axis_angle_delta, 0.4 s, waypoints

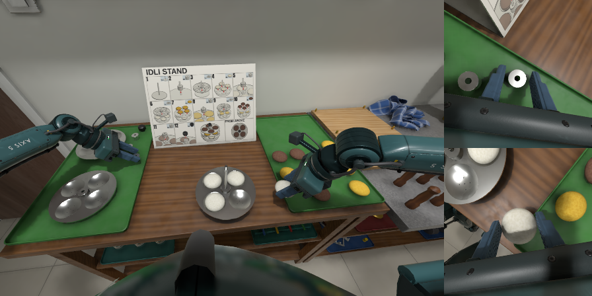R 365 -215 73, 26 30 -92, 76 -64 0, 55. L 579 263 31, 21 -58 -79, -94 -34 0, 39. Base. Camera 111 -9 481, 72 -8 -69, -11 -99 0

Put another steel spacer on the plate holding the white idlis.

right position: -0.4 8.7 0.7; rotation: 1.00 -0.05 -0.04 0.1; gripper: 5.3
left position: 0.0 0.1 -0.6; gripper: 1.8
base: 0.0 0.0 0.0
